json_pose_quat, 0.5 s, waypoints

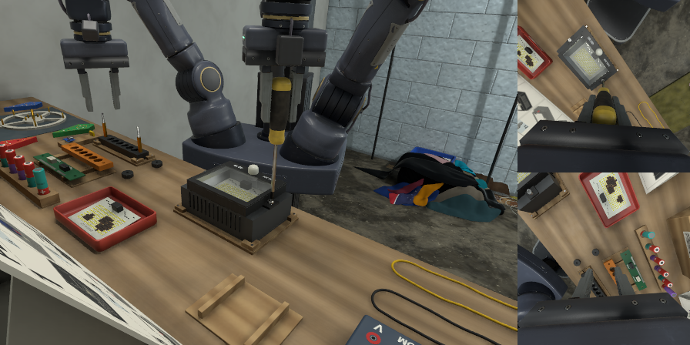R 425 -227 971, 0 0 -100, 72 -69 0, 39. L 480 154 1018, 0 0 -100, -47 88 0, 29. Base. Camera 978 285 1163, -86 -27 -43, -32 94 5
{"right": {"position": [0.425, -0.227, 0.971], "rotation": [0.000, -0.919, -0.393, 0.002], "gripper": 0.039}, "left": {"position": [0.480, 0.154, 1.018], "rotation": [0.002, 0.243, -0.970, -0.001], "gripper": 0.029}, "base": [0.000, 0.000, 0.000]}

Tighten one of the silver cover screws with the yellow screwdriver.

{"left": {"position": [0.479, 0.152, 1.019], "rotation": [0.000, 0.725, -0.689, -0.001], "gripper": 0.000}}
